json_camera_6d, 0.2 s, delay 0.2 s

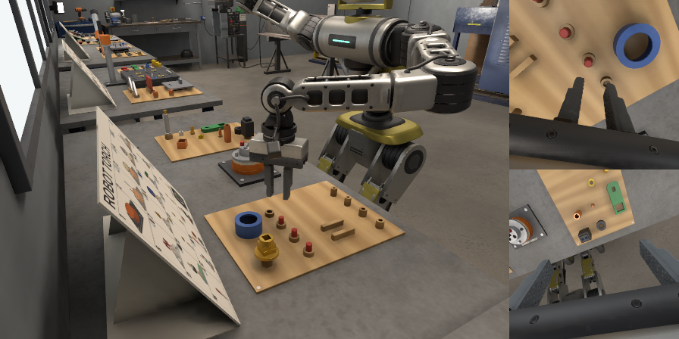R -111 -442 1128, 2 90 44, -30 -42 86, 110. L 51 48 746, 2 90 44, -92 -15 35, 26. Base. Camera 1236, -2 -90 -44
{"right": {"position": [-0.111, -0.442, 1.128], "rotation": [-0.955, 0.150, -0.256, -0.296, -0.416, 0.860], "gripper": 0.110}, "left": {"position": [0.051, 0.048, 0.746], "rotation": [-0.385, 0.414, -0.825, -0.923, -0.153, 0.354], "gripper": 0.026}, "base": [0.000, 0.000, 0.000]}

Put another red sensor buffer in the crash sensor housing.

{"right": {"position": [-0.111, -0.442, 1.128], "rotation": [-0.955, 0.150, -0.256, -0.296, -0.416, 0.860], "gripper": 0.110}, "left": {"position": [0.057, 0.078, 0.740], "rotation": [-0.390, 0.409, -0.825, -0.920, -0.149, 0.362], "gripper": 0.026}, "base": [0.000, 0.000, 0.000]}
